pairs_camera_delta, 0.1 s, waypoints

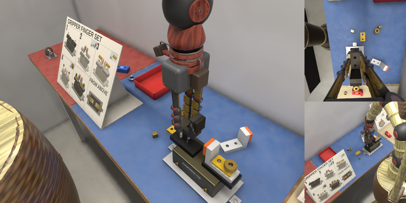R 81 47 529, 9 75 66, 76 -47 44, 31. Camera 554, -9 -75 -66

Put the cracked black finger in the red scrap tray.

position x=+12 y=-73 z=+75 rotation rx=+0.1 ry=+0.0 rz=+0.1 grip=-18
